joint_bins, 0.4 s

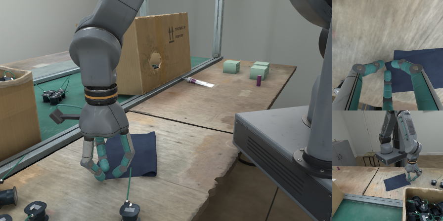R joints -81 45 104 -9 36 121, 141 490 779, 0 0 -100, 64 -77 0, 20, tips 0 -18 147, 16 9 146, -16 9 147. Torso joints 466. Camera -405 523 1115, 90 -26 -36, -27 -96 0

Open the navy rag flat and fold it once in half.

128 129 128 128 127 128 36 128 128 128 128 128 128 128 128 128 128
